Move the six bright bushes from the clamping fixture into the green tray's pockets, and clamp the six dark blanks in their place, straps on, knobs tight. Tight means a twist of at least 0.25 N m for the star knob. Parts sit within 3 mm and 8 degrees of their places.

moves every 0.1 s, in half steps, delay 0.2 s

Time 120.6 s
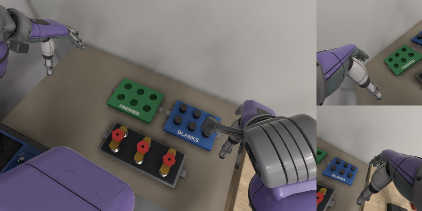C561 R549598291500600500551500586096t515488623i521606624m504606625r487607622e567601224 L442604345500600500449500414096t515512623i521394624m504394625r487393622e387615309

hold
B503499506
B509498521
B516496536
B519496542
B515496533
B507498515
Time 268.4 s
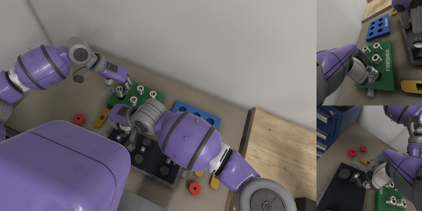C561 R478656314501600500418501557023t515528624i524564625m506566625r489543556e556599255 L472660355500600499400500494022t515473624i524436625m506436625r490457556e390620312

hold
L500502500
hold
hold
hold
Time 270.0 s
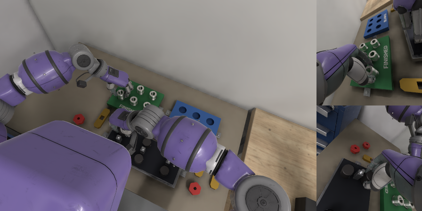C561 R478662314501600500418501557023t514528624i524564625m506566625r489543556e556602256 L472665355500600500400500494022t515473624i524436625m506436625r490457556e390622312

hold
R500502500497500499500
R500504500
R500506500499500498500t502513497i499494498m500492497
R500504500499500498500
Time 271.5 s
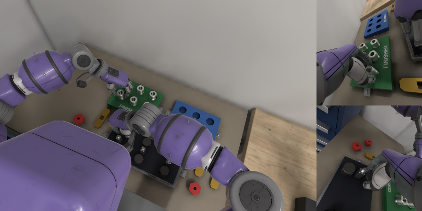C561 R478665314504600496418506557023t515527624i524564625m506565624r489543556e554603258 L472665355500600500400500494022t515473624i524436625m506436625r490457556e390622312

hold
hold
hold
hold
R500500500504498505500t501511497i499496499m500495499 L500506500t500486496m500506498r500499499
R501502497509496507500t500504499i500498500m500498500 L500512500t500489497i499505499m500505498
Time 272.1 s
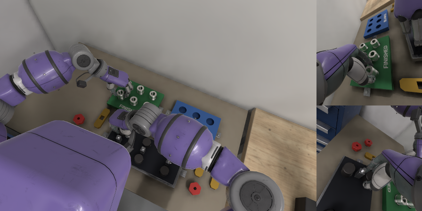C561 R478664314504600496418506556023t515527624i524564625m506566624r489543556e554603258 L472665355500600500400500494022t515473624i524436625m506436625r490457556e390622312

R501502497507496506500t500499500i500501500m500501500 L500512500500498500500t500496499i500502499m500502499r500501500
R499496498t500499500i500501500 L500508500500496500500t501501500i500499500m500499500r500501501
R498474501t500498500i500502500m500502500 Lt501501500i500499500m500499500
R501448502t500498500i500503500m500502500 L498500501t500502500i500498500m500498500
R507430497t500495500i500506500m500505500r500500501e503472486 L498490501t500502500i500497500m500498500
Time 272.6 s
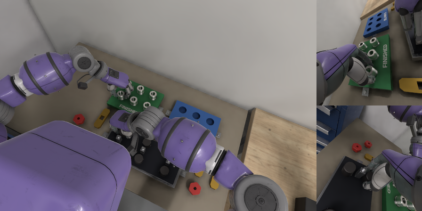C561 R478664313500600500416500555026t515525625i524565625m506567625r489543556e557604256 L472667355501600500400500493024t515474624i525435625m506435625r490458556e390623312

R520428490500498500500t500492500i500509500m500508500r500499505e512470476 L498476501t500505500i500494500m500494500r500500501
R547454477500496500500i500508500r501497506e532486461 L499460498t500508500i499491500m500490500r500501505
R574482469500496500500t500496500r501498507e552508447 L499450498500502500500t500501500i499498500m500497500r500501505
R592500461500496500500t500499500r500499505e562522434 L493454492500508500500t500504500i499496500m500495500r500501506
R600508458498496501500e562528428 L483464485500514500500t500507500i500493500m500493500r500501505
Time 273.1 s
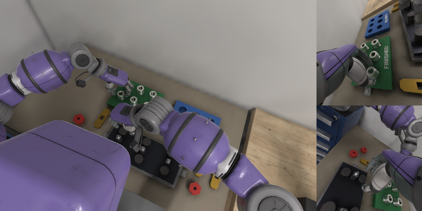C561 R483649311501600500416500554042t515518625i524575625m506575625r490541560e560599251 L472662355500600500400500492036t515479624i524428625m506428625r490458558e389621312

R597510457498494501500r500500502e555530427 L469484476500516500500
R599510456e548530425 L458496469500518500500
R597510457499494498500e541526424 L449506464500518500500r500500501
R598510459e532526429 L448510461498518501500
R597508462498494501500e526524431 L448514461498518501500
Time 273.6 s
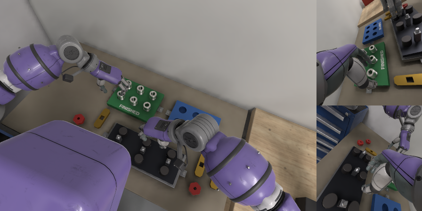C561 R509650300500600501413500550045t515517624i524576625m506576625r490540566e575606231 L466655351501600500400501504052t515487624i524419625m506419626r490460565e385619310

R599508463498494501500 L446512461498518501500
R599510463 L446512461500518500500
R595510462499496498500 L446512461500520500500
R594508460499494498500 L447510463498520501500
R598508459e504510451 L445512464498518501500
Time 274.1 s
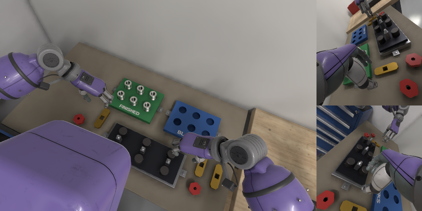C561 R536653289499600501411499546045t515517625i524576625m506576625r490540566e583613212 L451658340501600501402501521053t515487624i524419625m506419626r490460566e372622302

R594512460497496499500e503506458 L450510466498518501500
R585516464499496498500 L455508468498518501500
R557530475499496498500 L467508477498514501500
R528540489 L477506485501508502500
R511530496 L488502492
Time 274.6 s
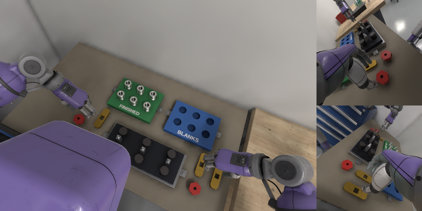C561 R561656279500600501409500542045t515517625i524576625m506576625r490540566e584617199 L438661330501600500407501538053t515487624i524419625m506419626r490460566e363623294

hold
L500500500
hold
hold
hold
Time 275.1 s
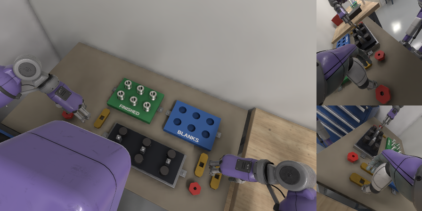C561 R564661277500600500409500541045t515517625i524576625m506576625r490540566e584619198 L434661328500600500409500541053t515487624i524419625m506419626r490460566e361623292

L475500512
L449500524
L440500528
L446500526
L469500514
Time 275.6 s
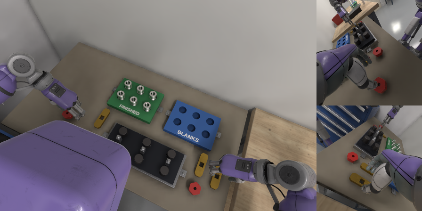C561 R564661277501600500409500541045t515517625i524576625m506576625r490540566e584619198 L428661331500600500409500541053t515487624i524419625m506419626r490460566e360623291

hold
L500500500
hold
R500504500 L500502500
R499520503501498502500 L498514501500502500500
R498538505 L498528501500504500500
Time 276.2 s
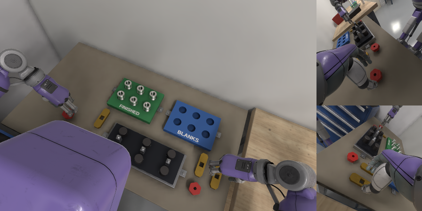C561 R564661277501600500409500541045t515517625i524576625m506576625r490540566e584619198 L422661334500600500409500541053t515487624i524419625m506419626r490460566e358623290

R500546504500498500500 L500534500
R501546502 L500532500500502500500
R500536500 L499526498
R498524501t500503500i500498500m500498500 L499520498t500497500i500503500m500503500
R498512501500502500500t500509500i500492500m500492500 L500510500500498500500t500491500i500509500m500509500
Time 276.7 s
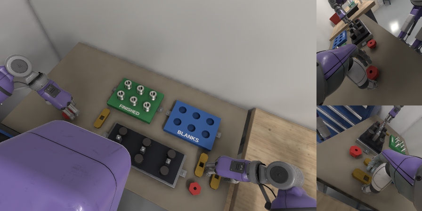C561 R564672278500600500408500540045t515517625i524576625m506576625r490540566e584621199 L422669334500600500410500543053t515487624i524419625m506419626r490460566e358625290

R500506500500504500500t500512500i500488500m500489500 L500502500500496500500t500488500i500512500m500512500
Rt500513499i500488500m500489500 L500500500t500489500i500512500m500512500
Rt501514499m500490500 Lt501500500i499500500m500501500
Rt501506499i499502500m500495500 Lt501495498i499500499m500502498r500500499
Ri499498499m500500499 Lt501488497i499502499m500504497r500500497
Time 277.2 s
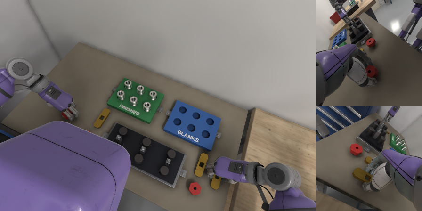C561 R564673278501600500409500542026t514524625i524565626m506565625r490540566e584622198 L422671334500600500409500542035t515480625i524430626m506429626r490460566e358625289

R500506500t501510497i499495499m500498498r500500498 Lt501486497i500505499m500506498
R500502500t502516496i499492498m500495497r500500497 Lt500488498r500500497
R500498500499498503500r500500497 Lt500487498i499507499m500508498r500500497
Rt501515496i499493498m499493498r500500497
R500498500500502500500r500500497 Li499507499r500500497
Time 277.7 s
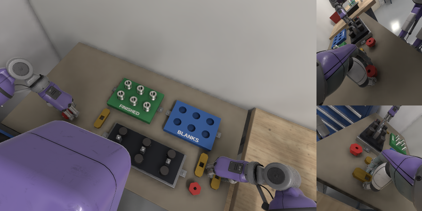C561 R564673278500600500409500541024t515525624i524564625m507564625r490540563e584622199 L422671334500600500409500542034t515478624i524429625m506428625r490460562e358625289

Rr500500497
Lr500499497
Ri499492498r500501497
hold
R500494500 L500498500r500499498
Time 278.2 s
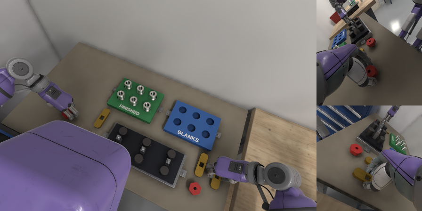C561 R564673278500600500409500542023t515526624i524564625m506564625r490540559e584622199 L422671334500600500409500542034t515478624i524430625m506429625r490459558e358625289

R500472500m500493497r500501498 L500488500
R499444498e500480500 L500472500
R499416498e501472502 L500454500
R496402501e497472508 L501442502
R480416508e497474514 L503436501
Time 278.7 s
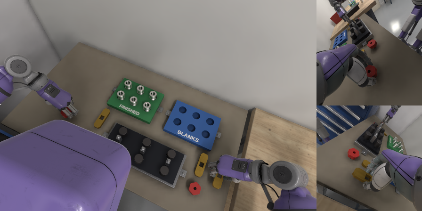C561 R564665278500600500409500542023t515526624i524564625m506564625r490542556e584620198 L422667334500600500409500542034t515478624i524430625m506429625r490458556e358624289

R457444517 L506436498e506484510
R425466523500498500500 L516444491
R401484527 L528460484
R392496526 L542478475
R393496528 L555486470
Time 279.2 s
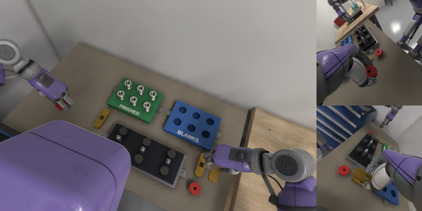C561 R552649282500600500409500541023t515526624i524564625m506564625r490542556e584614203 L424651333500600500409500542034t515478624i524430625m506429625r490458556e359621291

R391498530e489478554 L562492467
R392500532 L562494467e513494516
R390498531 L562492467e517490517
R390496531 L560490467
R391494530 L558492468
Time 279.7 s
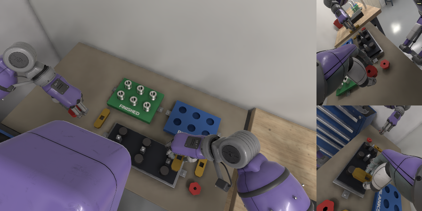C561 R524648290500600500409500541023t515526624i524564625m506564625r490542556e581609216 L439648325500600500409500542034t515478624i524430625m506429625r490458556e363620294

R398498530 L551494471
R421510523e469486558 L542496477
R453520512e479492534 L530498484
R481514506 L516498491
hold
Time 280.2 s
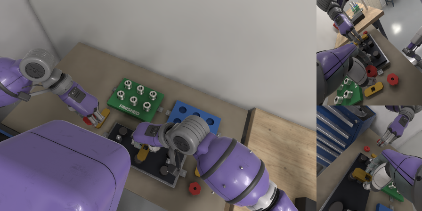C561 R499650296500600499409501541023t515526624i524564625m506564625r490542556e573604235 L452646317500600500409500542034t515478624i524430625m506429625r490458556e369619300

R500500500
hold
R500500500
R501504502
R501510504
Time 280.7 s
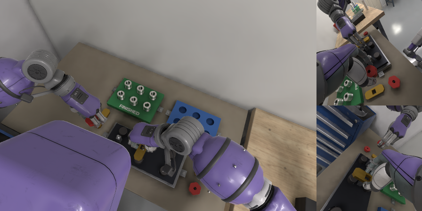C561 R497651297500600500409500541023t515526624i524564625m506564625r490542556e572604237 L454646317500600500409500542034t515478624i524430625m506429625r490458556e370618300

R501516502
R501518502
R500518500
R500514500
R500512500
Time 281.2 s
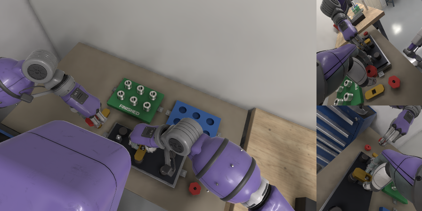C561 R497655297500600500409500541023t515526624i524564625m506564625r490542556e572605237 L454646317500600500409500542034t515478624i524430625m506429625r490458556e370618300

R500508500
hold
hold
R500500500
hold
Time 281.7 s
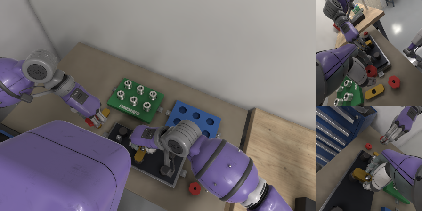C561 R497657297500600500409500541023t515526624i524564626m506564625r490542556e573607238 L454646317500600500409500542034t515478624i524430625m506429625r490458556e370618300

hold
R500502500
R502506499500498500500t500510498i499494498m500495498r500501500
R502506499500496500500t500504499i500498499m500498499
R500506500500496500500t500499500i500501500m500501500r500499500
Rt500499500i500501500m500501500r500499500
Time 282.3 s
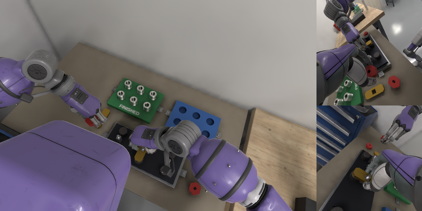C561 R497658297500600500409500540024t515526624i524564625m506564625r490543556e573607238 L454646317500600500409500542034t515478624i524430625m506429625r490458556e370618300

R502500499t500498500i500502500m500502500 L502500499
R503476501t500498500i500502500m500503500 L511500496
R506454500t500495500i500507500m500507500r500500502e498480494 L523500489500496500500
R522450496t500492500i500511500m500510500r500499505e505478481 L540498482500478500500
R541460490t500495500i500508500r500499507e513488469 L553498477500458500500
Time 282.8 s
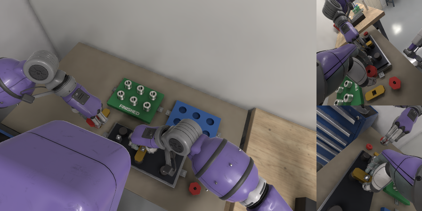C561 R498655297500600500408500539030t514523624i524567625m506568625r490542556e573608238 L455646316500600500409500541034t515478624i524430625m506429625r490458556e370618301

R564480487e522504457 L558498473500438500500
R580498485r500499505 L557500471500420500500e510472503
R588508484t501500500 L557498471499414498500
R588508484r500500502 L560496472501412497500
R587508485500502500500 L559498474502412499500
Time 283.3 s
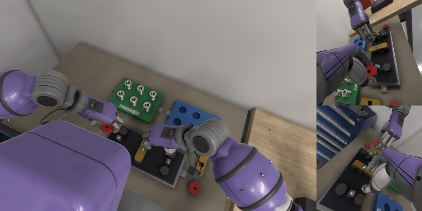C561 R513649295499600500408499539045t514517624i524576626m506577625r490540564e577606229 L469646309499600500400499490034t515478624i524430625m506429625r490458556e373615303

R589506486 L561498474502408499500
R591506485 L562496473500406500500e633434536
R595506484e509508462 L564494472500404500500e658430523
R590512483497502499500 L561496476502402499500e669436504
R575524488 L557500475502400499500e667446487
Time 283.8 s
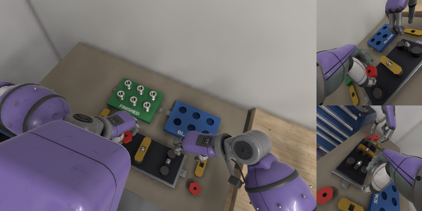C561 R537651290499600501408499540045t515517624i524576626m506577625r490540566e582613215 L485645302500600499440499420034t515478624i524430625m506429625r490458556e396602311

R553540492 L547506477503412501500e643462475
R527546498 L529514486501442502500e593482478
R508542499 L514518492501472502500t500486497i500506499m499506499r500499500e546490486
R498524501 L504510499500490500500e517494493
R498508501
